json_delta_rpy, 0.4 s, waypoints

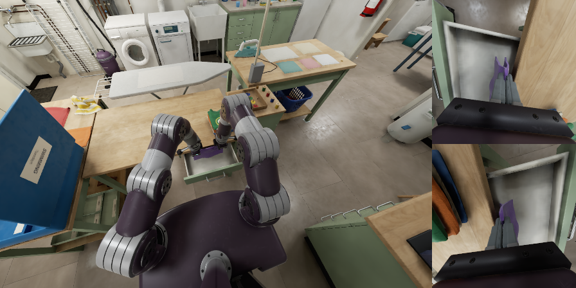R 503 -195 833, 26 0 -96, -96 1 -26, 5. L 502 -33 834, 27 0 -96, 96 0 27, 5. Base. Camera 11 -22 1640, 53 -16 -83, -29 -96 0

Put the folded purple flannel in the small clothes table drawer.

{"right": {"position": {"x": 13.2, "y": -1.5, "z": -28.3}, "rotation": {"roll": 0.1, "pitch": -1.8, "yaw": 0.0}, "grip": 0.05}, "left": {"position": {"x": 12.7, "y": 1.3, "z": -29.1}, "rotation": {"roll": -0.1, "pitch": -1.4, "yaw": 0.2}, "grip": 0.04}, "base": {"forward": 0.0, "left": 0.1, "turn_left": 0.0}}
